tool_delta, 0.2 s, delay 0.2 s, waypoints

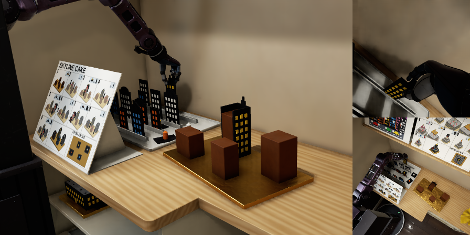R -49 342 1504, 0 100 -1, 77 0 64, 22, tips 13 22 105, 19 56 106, 5 57 106, -8 34 56, -18 33 50. Base. Camera 486, -2 31 95, 100 8 0

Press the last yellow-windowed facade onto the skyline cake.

R501500501500500499492t500506500i500493500m500494500r500500500l500500499 B500500500
